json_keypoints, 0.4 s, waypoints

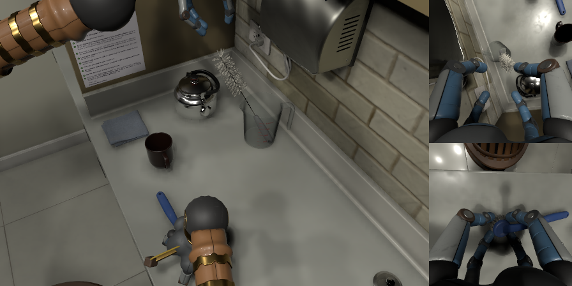R 497 -154 25, -3 26 -97, 71 68 16, 41, tips 0 -31 179, 30 0 180, 0 30 180, -34 1 179. L 795 276 366, 23 -46 -86, -94 -34 -7, 86, tips 0 53 179, 53 0 179, 0 -53 179, -53 0 179. Camera 353 -551 885, 32 60 -73, 88 -47 -1
{"right": {"points": [500.4, -185.0, 140.8, 475.3, -175.0, 19.9, 519.0, -132.9, 29.9], "thumb": [0.0, -31.0, 179.4], "index": [29.7, -0.3, 179.7], "middle": [-0.4, 30.0, 179.7], "ring": [-34.2, 0.6, 178.9]}, "left": {"points": [767.6, 331.3, 469.4, 745.5, 258.0, 362.8, 845.2, 294.7, 370.1], "thumb": [0.0, 53.0, 178.6], "index": [52.6, -0.1, 178.7], "middle": [0.2, -53.0, 179.1], "ring": [-52.7, -0.1, 179.0]}}

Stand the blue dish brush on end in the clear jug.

{"right": {"points": [500.4, -184.9, 143.6, 481.2, -168.6, 24.3, 512.4, -138.5, 31.4], "thumb": [0.0, -19.3, 173.1], "index": [12.0, 0.4, 170.6], "middle": [0.1, 12.4, 170.6], "ring": [-17.6, -0.2, 170.7]}, "left": {"points": [767.8, 331.3, 469.2, 745.9, 258.1, 362.6, 845.2, 294.6, 369.9], "thumb": [0.0, 53.1, 178.6], "index": [52.4, -0.4, 179.2], "middle": [0.4, -52.7, 179.2], "ring": [-53.0, -0.1, 179.1]}}
